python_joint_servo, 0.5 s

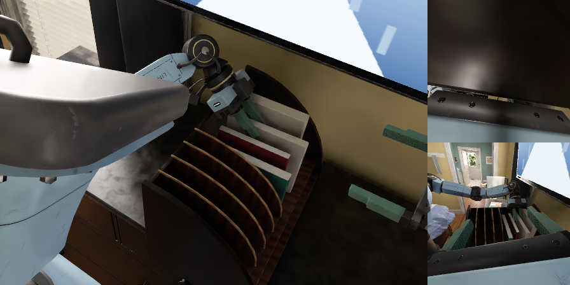R joints 50 40 -3 91 -59 89 -56, 461 -241 1405, 9 99 -12, 96 -5 27, 110. L joints 71 9 -41 52 -96 82 126, 610 3 1221, 6 -74 -67, 100 8 1, 28. Torso joints 459. Camera -2 -213 1812, 62 32 -71, 53 -84 8
right.servo_j([0.872, 0.699, -0.057, 1.596, -1.023, 1.545, -0.984])
right.gripper.move(0.110)
left.servo_j([1.246, 0.151, -0.717, 0.916, -1.671, 1.438, 2.197])
left.gripper.move(0.028)
torso.move(0.459)

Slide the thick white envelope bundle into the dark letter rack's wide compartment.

right.servo_j([0.871, 0.699, -0.057, 1.598, -1.023, 1.545, -0.983])
left.servo_j([1.175, 0.239, -0.568, 1.097, -1.577, 1.461, 2.240])
